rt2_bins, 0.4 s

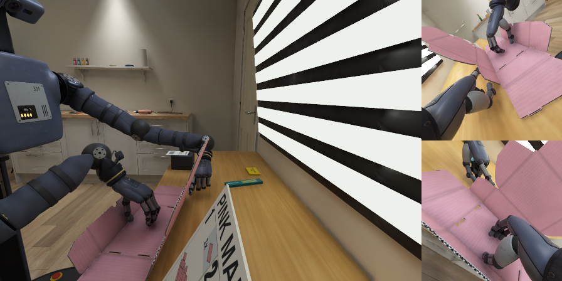R 453 -75 17, 0 -3 -100, 100 4 0, 40, tips 14 18 124, 20 71 124, 4 76 125, -12 77 122, -27 79 109. L 610 97 6, -2 -18 -98, 14 97 -19, 3, tips 32 -77 95, 17 -151 86, 5 -40 64, -10 -38 59, -22 -38 57. Base. Camera 653 -605 376, 1 98 -22, 100 -1 2

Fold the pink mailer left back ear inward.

0 128 128 128 128 128 128 140 128 128 128 128 128 128 128 128 128 128 128 128 128 128 128 133 154 127 147 126 145 250 128 128 128 142 132 135 128 128 128 128 128 128 128 128 128 128 128 128
